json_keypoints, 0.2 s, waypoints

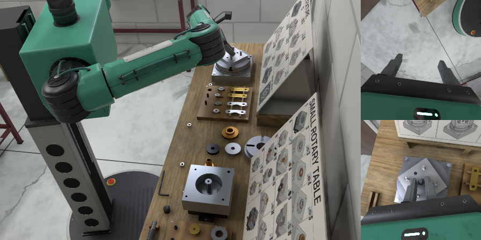R 573 245 101, 57 5 -82, 8 -100 0, 19. L 429 591 209, 0 0 -100, -87 -50 0, 83. Base. Camera 410 -1024 906, -5 74 -67, 99 -4 -12
{"right": {"points": [504.5, 238.4, 199.2, 571.5, 263.8, 101.0, 574.7, 225.3, 100.8]}, "left": {"points": [428.3, 591.7, 329.2, 383.9, 565.5, 209.2, 473.5, 617.1, 209.3]}, "base": [0.0, 0.0, 0.000]}

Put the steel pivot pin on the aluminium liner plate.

{"right": {"points": [504.5, 237.4, 210.8, 571.1, 264.4, 112.5, 574.6, 222.5, 112.3]}, "left": {"points": [430.3, 557.4, 328.7, 398.7, 538.0, 208.7, 462.4, 575.8, 208.7]}, "base": [0.2, -0.1, 0.000]}
